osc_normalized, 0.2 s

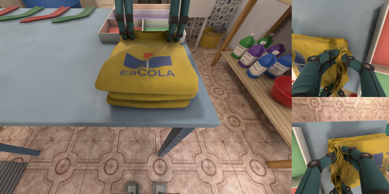R 505 -80 64, -30 0 -95, -95 2 30, 4, tips 0 -10 145, 12 10 146, -12 11 146. L 518 51 64, -30 0 -95, 95 -1 -30, 3, tips 0 10 143, 12 -11 145, -12 -11 146. Base. Head 0 54. Camera 180 0 209, 58 0 -81, 0 -100 0

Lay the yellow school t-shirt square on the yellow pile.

[0.022, 0.001, -0.003, 0.000, 0.000, 0.000, 1.00, 0.000, 0.000, 0.000, 0.000, 0.000, 0.000, 0.000, 0.000, 0.000, 0.023, -0.001, -0.004, 0.000, 0.000, 0.000, 1.00, 0.000, 0.000, 0.000, 0.000, 0.000, 0.000, 0.000, 0.000, 0.000, 0.000, 0.000, 0.000, 0.000, 0.000]
